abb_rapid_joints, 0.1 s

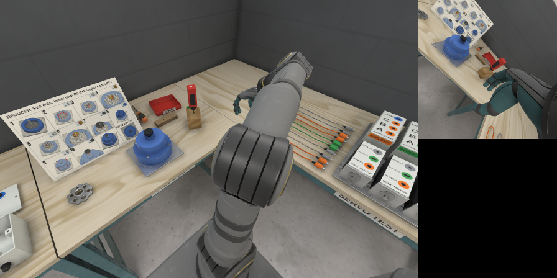R joints 98 0 28 96 36 73 -77, 286 -313 288, 0 0 -100, 100 0 0, 41, tips 13 13 104, 20 67 105, 5 67 105. Torso joints 515. Base. Camera -1 104 670, 52 -47 -71, -67 -75 0
MoveAbsJ [97.8,0.3,28.4,96.3,35.8,72.7,-77.1], vmax, fine, tool0;
g_MoveTo 41.1;
Set_thumb [13.2,13.4,104.5];
Set_index [19.8,67.1,105.2];
Set_middle [5.2,67.1,104.7];
Set_torso [515.5];
Set_base [0.0,0.0,0.0];

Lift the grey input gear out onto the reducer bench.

MoveAbsJ [91.2,1.6,32.9,98.3,34.1,63.5,-69.5], vmax, fine, tool0;
g_MoveTo 51.3;
Set_thumb [12.8,7.3,104.2];
Set_index [19.8,71.1,105.1];
Set_middle [5.2,71.3,104.9];
Set_base [0.0,-0.1,0.0];
